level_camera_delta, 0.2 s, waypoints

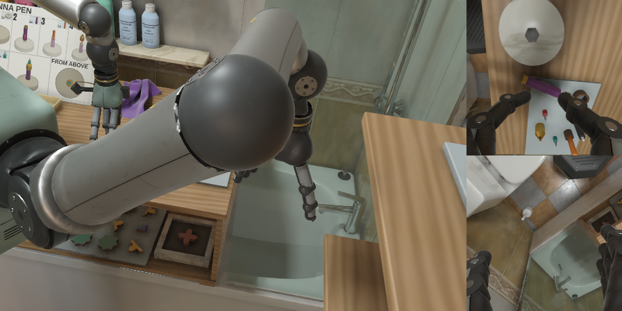R 132 537 608, 0 100 0, -74 0 67, 126, tips 0 -75 145, 23 74 147, 0 74 147, -23 74 147. L -259 721 1034, 4 100 7, 10 -7 99, 32, tips 0 26 145, 23 -102 130, 0 -24 146, -23 -102 130. Base. Camera 863, 6 61 79, 100 -10 0

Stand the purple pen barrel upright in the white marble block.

R500500500 L507503498501482497501t500500500i500500499m500501500r500500499 B500500500
